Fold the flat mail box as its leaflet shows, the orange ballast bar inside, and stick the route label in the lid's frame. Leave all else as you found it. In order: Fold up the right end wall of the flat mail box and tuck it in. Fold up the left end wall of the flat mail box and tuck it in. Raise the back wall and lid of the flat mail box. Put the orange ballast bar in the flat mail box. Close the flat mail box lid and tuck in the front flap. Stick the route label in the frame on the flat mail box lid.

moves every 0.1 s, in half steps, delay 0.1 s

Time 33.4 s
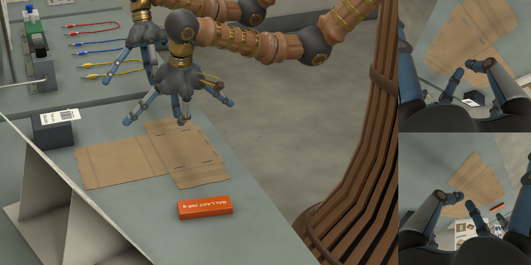C528 R457677670513590459528457414010t500485679i646500658m500515679r354500658e539646737 L479677603492597523531524408010t500515679i645500658m500485678r356500660e573641633

L504500498
hold
hold
R502514498498500500500t500495500m500505500 L500514506t500496500m500504500r498500498
R502530496496500498500t500490500m500510500 L498532512
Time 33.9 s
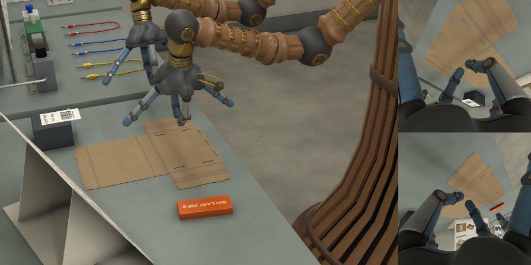C528 R457677669513590460528457414010t500485679i646500658m500515679r354500658e539646737 L479677603492597523531524408010t500515679i645500658m500485678r356500660e574641633

R504544496494500498500 L497546518t500495500m500505500
R504552496492500498500 L495554520t500495500m500505500
R504558498492500498500t500499500 L497560516t500495500m500505500
R502556496492500500500 L500560512t500498499m500504498e508506500
R504550496494500500500 L502554506t500490494i498500502m500515491r500500499e506504500
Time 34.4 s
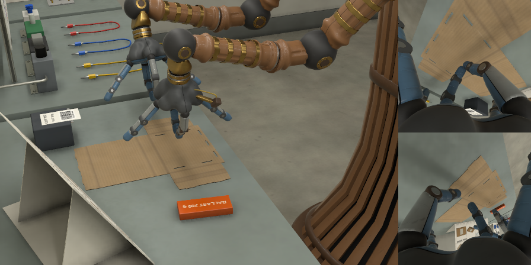C528 R457692669516587453527451417030t500475679i646500658m500524679r354500658e542648737 L478692608493597523531524408000t500508679i645500658m500491680r357500660e577644633

R504542496496502500500 L502546502t500482489i494500505m500526483r503500503e504504496
R504530496496502500500 L504542498t500477485i491500507m500532476r506500505
R504520498 L504538498i491500507r507500505
R502510498498500500500 L504530498i492500506r507500505
L502522498i492500505r506500504
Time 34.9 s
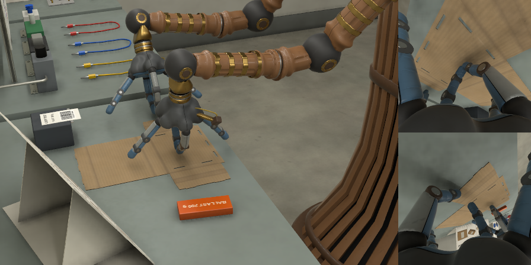C528 R458701668517585450527447419030t500475679i646500658m500525679r354500658e545650736 L478705609493597523531524408000t500506678i636500666m500493678r366500667e580646632

L502520500i492500505r507500504
L502516500i492500505r507500504
L502518500t500480486i492500505r507500504
Li493500504r507500504
Lr506500503
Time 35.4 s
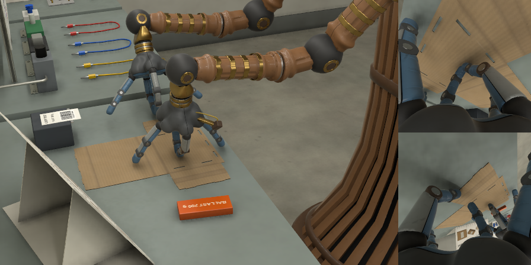C528 R458701668517585449527447420030t500475679i646500658m500525679r354500658e545650736 L478707608492597523531524408000t500504677i623500674m500491679r375500673e580646631

hold
Li498500501r503500501
Lr504500501
Lr504500501
R500498498 Li499500500
Li499500500
Li498500500
Li497500501
hold
R502504496
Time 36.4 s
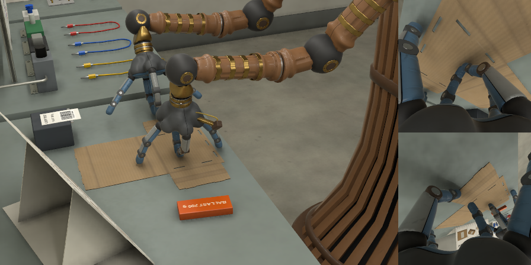C528 R458701668517585449527447420030t500475679i646500658m500525679r354500658e544650736 L478707608492597523531524408000t500504677i617500676m500491679r385500677e580646631

R502514494
R504516490
R507510486
R509504482
R509500482
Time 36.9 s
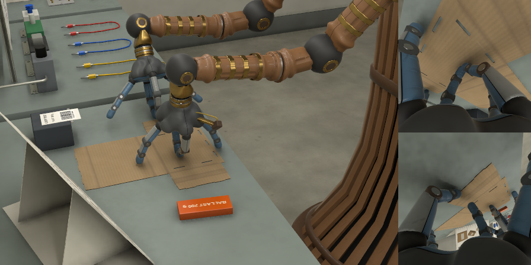C528 R458704666517585449527447420030t500475679i646500658m500525679r354500658e545650735 L478707608492597522531524408000t500504677i616500677m500491679r385500677e580646631

R507494486
R506492488
R506486488
R506480488t500505498
R507474486t500507497
